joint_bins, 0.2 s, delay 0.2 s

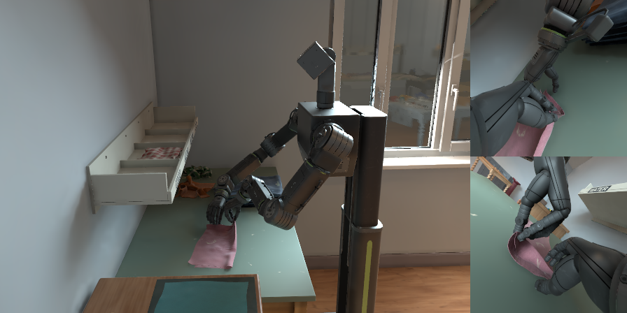R joints 30 49 -63 77 137 -38 -102, 465 -179 25, 14 40 -91, 30 86 42, 36, tips 13 15 105, 18 64 105, 3 64 105, -10 64 102, -23 66 92. L joints 31 -1 -77 87 -1 -75 60, 396 -155 51, 0 0 -100, -93 36 0, 0, tips 13 -33 105, 19 -43 106, 4 -41 105, -11 -38 102, -23 -40 92. Torso joints 786. Base. Camera 425 1480 867, -3 -95 -31, -100 3 -2

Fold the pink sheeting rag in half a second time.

129 126 128 124 128 126 127 132 128 126 128 128 130 128 128 130 128 128 131 128 128 130 128 128 128 128 128 128 128 128 0 128 128 128 128 128 128 128 128 128 128 128 128 128 128 128 128 128 128 128
